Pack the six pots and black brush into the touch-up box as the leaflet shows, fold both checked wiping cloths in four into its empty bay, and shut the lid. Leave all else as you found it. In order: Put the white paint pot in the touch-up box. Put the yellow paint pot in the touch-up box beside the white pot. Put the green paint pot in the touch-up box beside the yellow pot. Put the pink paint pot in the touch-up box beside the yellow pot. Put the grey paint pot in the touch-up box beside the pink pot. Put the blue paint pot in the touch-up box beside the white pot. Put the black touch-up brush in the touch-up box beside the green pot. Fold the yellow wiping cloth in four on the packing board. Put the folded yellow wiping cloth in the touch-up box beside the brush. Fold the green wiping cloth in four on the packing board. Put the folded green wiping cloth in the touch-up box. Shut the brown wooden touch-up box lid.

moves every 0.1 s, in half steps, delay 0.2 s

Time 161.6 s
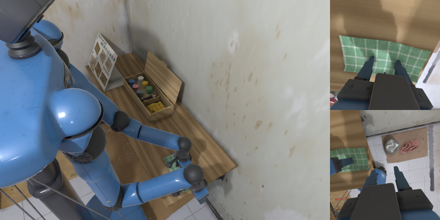C545 R534748357517598510551500414050e449715345 L519779406500600500543500410060e445696425

L500506504500500500490
L500506504500500500490
L500506504500500500490
L498506504500500500490
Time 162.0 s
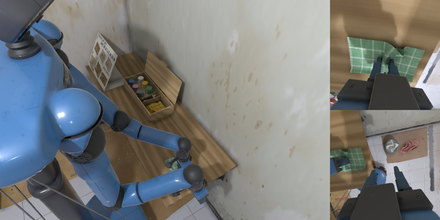C545 R534748357517598510551500414050e449715345 L519779406500600500543500410037e445696425

L498506504500500500490
L500506502500500502490
L500506502500500502490
L500506502500500500490
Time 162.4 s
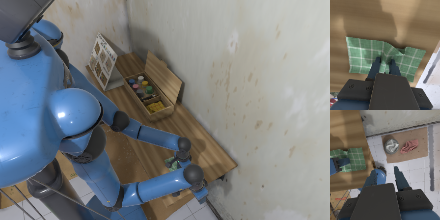C545 R534748357517598510551500414050e449715345 L519779406500600500543500410036e445696425

L498506504500500500490
L498506504500500500490
L498506504500498500490
L498506504500498500490
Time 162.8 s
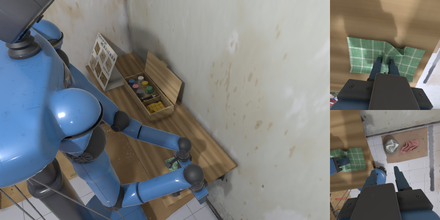C545 R534748357517598510551500414050e449715345 L519779406500600500543500410026e445696425

L498506504500500502490
L498506502500500502493
L498506502500500500492
L500506504498500500492
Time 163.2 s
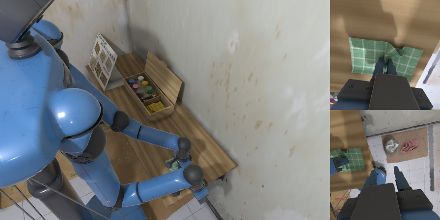C545 R534748357517598510551500414050e449715345 L519779406500600500544500410016e445696425

L498506504498500500494
hold
hold
hold
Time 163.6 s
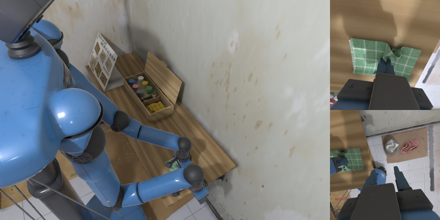C545 R534748357517598510551500414050e449715345 L519779406501600500544499410006e444697425

hold
hold
hold
L500484504
L500460504500500502490
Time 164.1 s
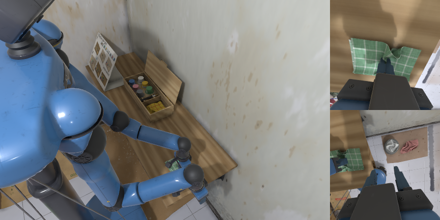C545 R534748357517598510551500414050e449715345 L519779406501600500544499410004e444697425

L500442504
L498432504
L497430512
L496436526
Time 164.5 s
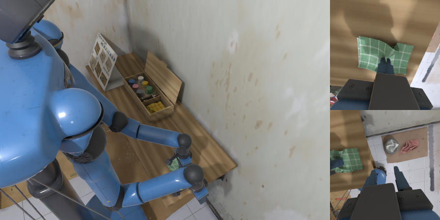C545 R534748357517598510551500414050e449715345 L519768406500600500543499410004e441699426

L492446549502498500500
L486460571
L481478585500498500500
L480488591500498498500
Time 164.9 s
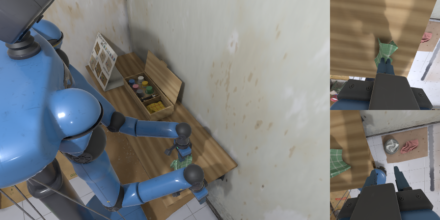C545 R534748357517598510551500414050e449715345 L517754413501600500544500410004e437702430

L480492593502498498500
L480494593502496498500
L480494591
L480494591502498498500
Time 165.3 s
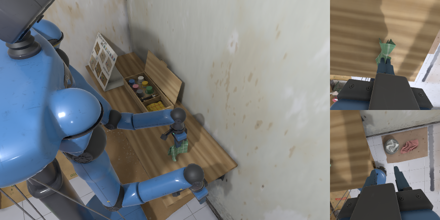C545 R534748357517598510551500414050e449715345 L513751433502600501546500411004e431705437

L482494591502498498500
L480494593502496498500
L480492593
L480494591502498498500
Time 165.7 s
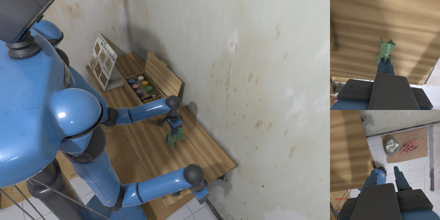C545 R534748357517598510551500414050e449715345 L508748452504600502547500412004e428707444

L482494591502498498500
L482494591502496498500
L482494589
L482494587
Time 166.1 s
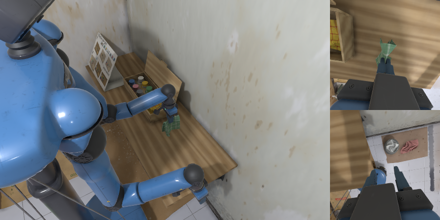C545 R534748357517598510551500414050e449715345 L503746472506600503549500413004e426707450

L486496573502498498500
L489498553
L494500528
L499502510
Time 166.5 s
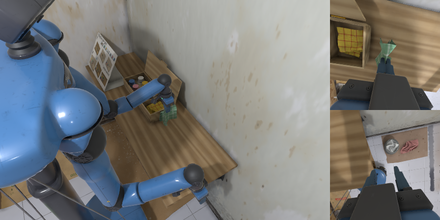C545 R534748357517598510551500414050e449715345 L499744489507600504550500414004e426706456

hold
hold
hold
hold
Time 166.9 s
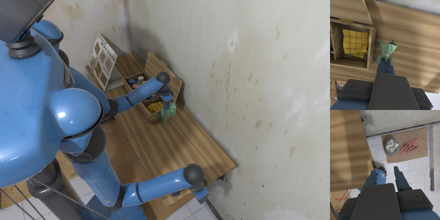C545 R534748357517598510551500414050e449715345 L499744491507600504550500414004e426706456

L492510519496498500500
L481516538494498501500
L473522552494500501500
L471524560494500501500
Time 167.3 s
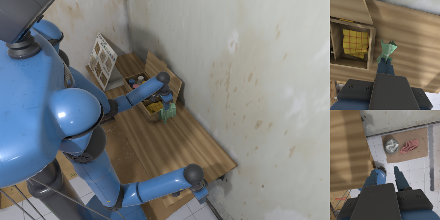C545 R534748357517598510551500414050e449715345 L497745493507600503551499414004e425706458

L469526559492500501500
L471528556490500499500
L473530552488500499500
L474532550488500499500
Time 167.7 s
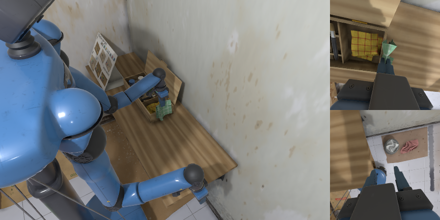C545 R534748357517598510551500414050e449715345 L490749505506600497551494414004e424705464

L476534548488500497500
L478536544488500495500
L480536542488500495500
L481536538489500493500
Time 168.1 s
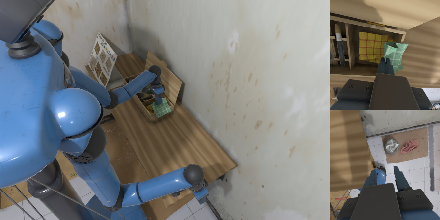C545 R534748357517598510551500414050e449715345 L484756516508599487550485415004e423702471

L485536533489500493500
L487536529492500495500
L490538527494500497500
L492538523494500497512
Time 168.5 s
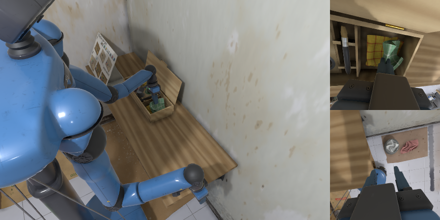C545 R534748357517598510551500414050e449715345 L480763523513597479549475417004e423699477

L494538522496500498500
L494534520496500498500
L497522516
hold
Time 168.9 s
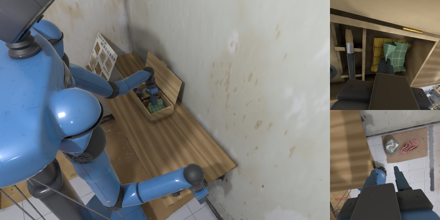C545 R534748357517598510551500414050e449715345 L478770527514596475549471417009e423696483

hold
hold
L504508504
hold
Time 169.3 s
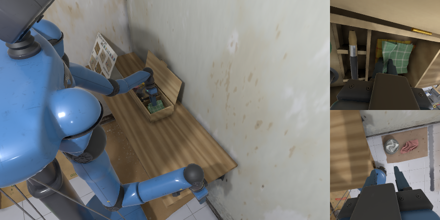C545 R534748357517598510551500414050e449715345 L477771528515596474549471418016e424695483

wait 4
L503508506
hold
hold
L501494510
L499480514
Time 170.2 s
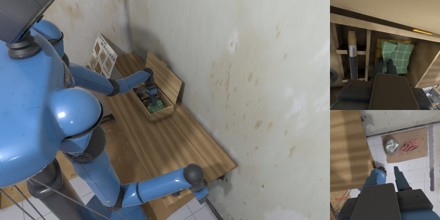C545 R534748357517598510551500414050e449715345 L477772528515596475549471418016e424695484

L497466516
L494454518
L494446518502508498500
L497446516504516498500
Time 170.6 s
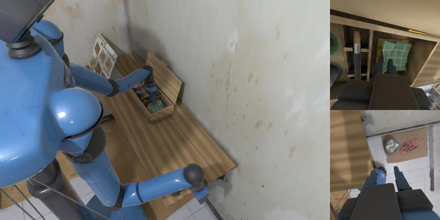C545 R534748357517598510551500414050e449715345 L476765530515596475549471418016e422696483

L499446516508524499500
L502446520510530497520
L504450522510532497500
L504450528512534499500
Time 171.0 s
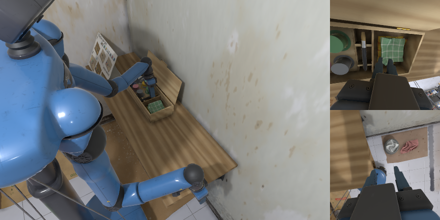C545 R534748357517598510551500414050e449715345 L475751532513597478536475410016e422696483

L504450528512534499500
L503448530510532497500
L503448530512532495500
L504452528517532493500
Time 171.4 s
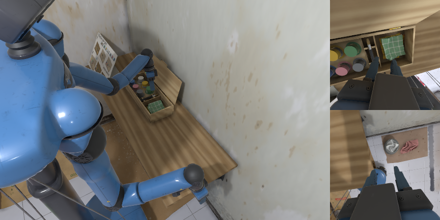C545 R534748357517598510551500414050e449715345 L475738537510598484511483402036e424693486

L506460527517526493500
L504472520512520495500
L504476518512516495500
L504478518512516495500
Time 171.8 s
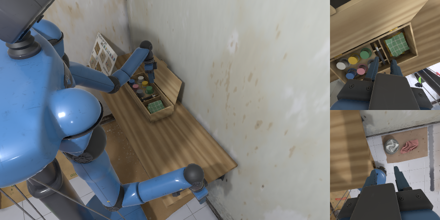C545 R534748357517598510551500414050e449715345 L476727542512599493489495401036e425692487

L504478518512516495500
L504476518512516497500
L504476518510516497500
L506474519512516497500
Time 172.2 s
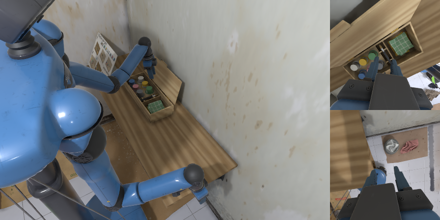C545 R534748357517598510551500414050e449715345 L476721546516599502476505403036e424693487

L506466525514522497500
L508458529516530497500
L511458533516532499500
L517466536512532503500
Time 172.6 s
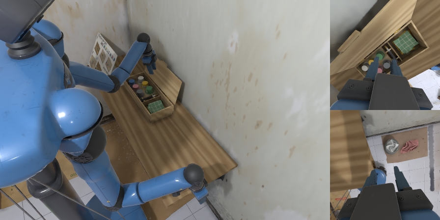C545 R534748357517598510551500414050e449715345 L477713550519598509461516409036e425691488

L523474536503532508500
L529482537499532510500
L535490541499532510500
L538498544501532506500
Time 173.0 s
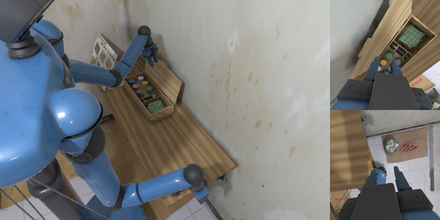C545 R534748357517598510551500414050e449715345 L481705556518598511439519423036e430682495

L542502546506532503500
L544504546510530499500
L539504540510524497500
L527504531506516497500
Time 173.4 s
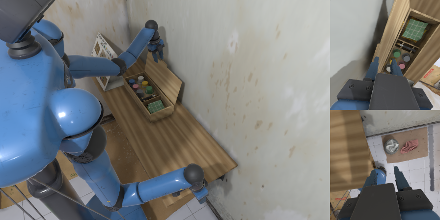C545 R534748357517598510551500414050e449715345 L489704565516598509421518441036e436670502

L516504520504508498500
hold
hold
hold
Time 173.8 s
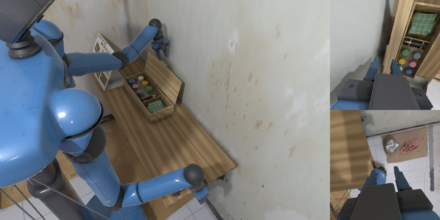C545 R534748357517598510551500414050e449715345 L493704569518598511416521450036e437666503

L503526506
L503548506
L502558504
L498554502500502498500
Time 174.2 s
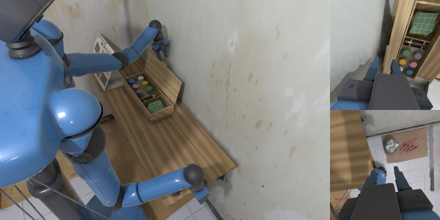C545 R534748357517598510551500414050e449715345 L493708569518598511416522450036e437668502

L486532495502502496500
L473510488503500494500
L463504483503500492500
L459506482505500492500
